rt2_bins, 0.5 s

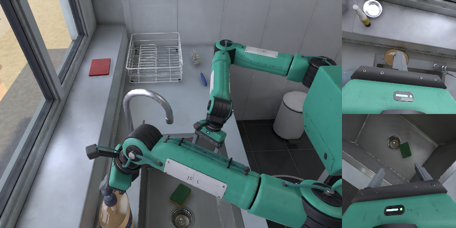R 567 -20 882, 26 27 -93, 71 -71 -1, 88. L 880 243 1100, 57 -1 -82, -1 -100 0, 0. Camera 702 608 1708, -1 -72 -69, -100 3 -2

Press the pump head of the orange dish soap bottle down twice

0 128 128 128 128 128 128 52 128 128 102 128 128 128 255
